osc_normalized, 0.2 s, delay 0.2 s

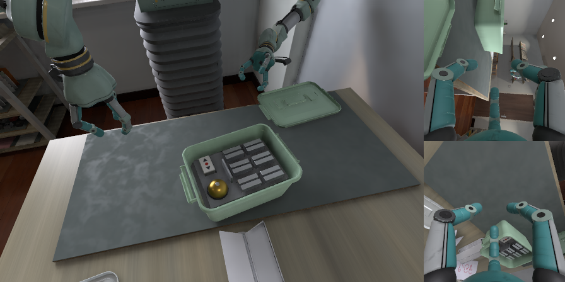R 616 -203 216, 0 0 -100, -40 92 0, 49, tips 0 -33 146, 28 16 146, -29 16 146. L 392 221 118, 84 -53 -10, 33 36 87, 66, tips 0 41 147, 36 -20 147, -36 -20 147. Base. Camera 1003 -15 554, -64 6 -76, 18 98 -7

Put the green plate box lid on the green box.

[0.000, 0.000, 0.000, 0.000, 0.000, 0.000, 0.30, 0.000, 0.000, 0.000, 0.000, 0.000, 0.000, 0.000, 0.000, 0.000, -0.069, 0.136, 0.010, 0.085, -0.049, 0.167, 0.06, 0.000, 0.000, 0.000, 0.000, 0.000, 0.000, 0.000, 0.000, 0.000, 0.000, 0.000, 0.000]
